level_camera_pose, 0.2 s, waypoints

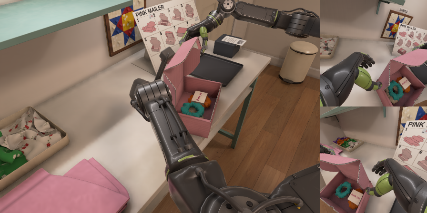R 133 420 857, -15 70 -70, -96 5 26, 55, tips 15 12 125, 21 81 125, 4 82 126, -13 83 122, -28 81 109. L -7 418 567, 45 66 61, 83 -6 -55, 62, tips 15 -8 125, 20 -86 126, 4 -84 126, -12 -85 121, -27 -87 110. Base. Camera 596, 0 64 77, 100 0 0
R533605464485570430404505526055t500500500i500500500m500500500r500500500l500500500 L498604392545566561583494445062t500500500i500500500m500500500r500500500l500500500 B500500500

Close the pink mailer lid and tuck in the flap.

R527605463493570429401506516048t500503500i500497500m500495500r500495500 L497605395547566559581494442057t500496500i500501500m500502500r500501500
